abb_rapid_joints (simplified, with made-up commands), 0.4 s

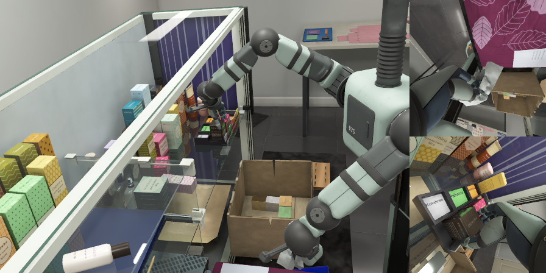R joints 130 9 -11 86 50 -44 51, 452 -460 383, -21 6 -98, -25 -97 -1, 59, tips 13 4 105, 18 77 106, 3 74 105, -10 75 102. L joints 138 39 4 104 6 -60 92, 416 225 359, 3 -93 -36, 55 -28 79, 0, tips 8 -38 103, 18 -40 105, 3 -44 108, -10 -38 102. Torso joints 824. Base. Camera 702 966 1093, -11 -88 -46, -98 19 -11
T_ROB_R: MoveAbsJ [130.2,9.0,-10.9,86.0,50.0,-43.5,50.8], v10, fine, tool0;
T_ROB_R: g_MoveTo 59.1;
T_ROB_R: Set_thumb [12.6,4.1,104.6];
T_ROB_R: Set_index [17.7,77.2,105.7];
T_ROB_R: Set_middle [3.3,74.4,105.0];
T_ROB_R: Set_ring [-10.3,74.8,102.0];
T_ROB_L: MoveAbsJ [138.0,38.7,4.4,103.7,6.1,-59.7,92.2], v10, fine, tool0;
T_ROB_L: g_MoveTo 0.0;
T_ROB_L: Set_thumb [8.5,-38.0,103.1];
T_ROB_L: Set_index [18.0,-40.3,104.9];
T_ROB_L: Set_middle [2.6,-44.3,108.1];
T_ROB_L: Set_ring [-10.4,-38.2,102.5];
Set_torso [824.1];
Set_base [0.0,0.0,0.0];

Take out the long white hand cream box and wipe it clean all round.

T_ROB_R: MoveAbsJ [142.3,10.3,-6.4,107.8,51.6,-35.7,59.2], v300, fine, tool0;
T_ROB_R: g_MoveTo 57.5;
T_ROB_R: Set_thumb [12.7,3.9,104.5];
T_ROB_R: Set_index [17.7,75.0,105.7];
T_ROB_R: Set_middle [3.5,74.8,105.3];
T_ROB_R: Set_ring [-10.3,75.0,102.0];
T_ROB_L: MoveAbsJ [137.9,38.7,4.5,103.6,6.1,-59.8,92.3], v10, fine, tool0;
T_ROB_L: Set_thumb [16.0,-64.2,88.7];
T_ROB_L: Set_index [15.3,-23.6,96.3];
T_ROB_L: Set_middle [4.5,-29.1,99.5];
T_ROB_L: Set_ring [-10.4,-38.4,102.4];
Set_base [0.0,0.1,0.0];
